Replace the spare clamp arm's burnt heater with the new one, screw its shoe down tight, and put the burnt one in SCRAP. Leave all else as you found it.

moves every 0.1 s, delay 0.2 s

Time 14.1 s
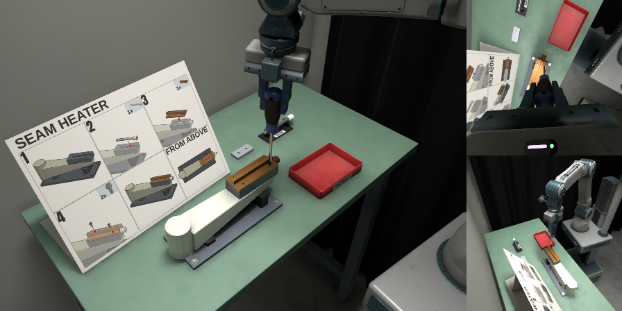C541 R518618419499600501596501471031e601559389

R500504500499439500500
R500504499500438500500
R500504499500438500500
R500504500499439500500
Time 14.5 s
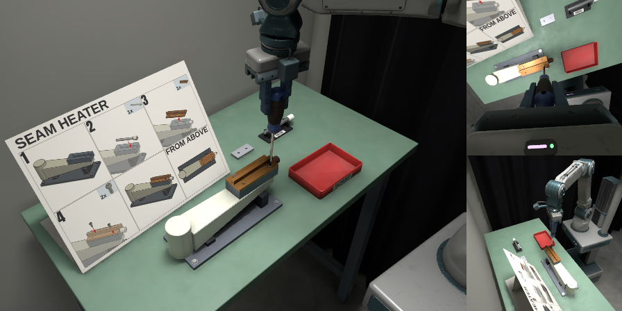C541 R519618420499600500583500556031e601559390

R500504500499439499500
R500504500499439499500
R500504499499438500500
R500504500499438499500
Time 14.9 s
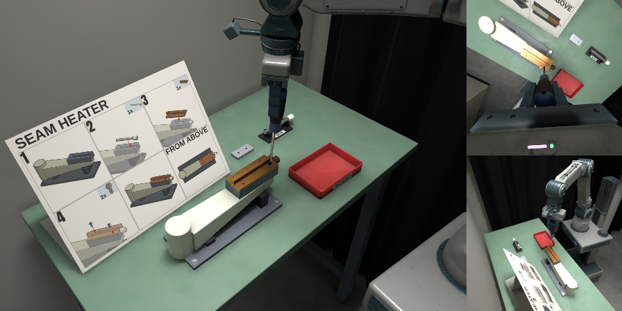C541 R519618420500600500509500600031e602559391

R500504500499439499500
R500504500499439499500
R500504500499439499500
R500504500499438499500
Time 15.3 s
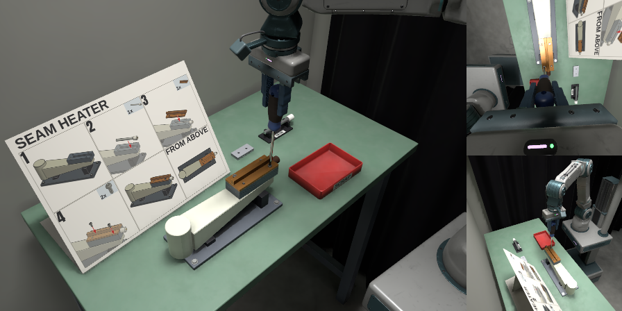C541 R518618420500600501428499569031e603560393

R500504500499438499500
R500504501499439499500
R500504500499443499500
R500504500499463499500
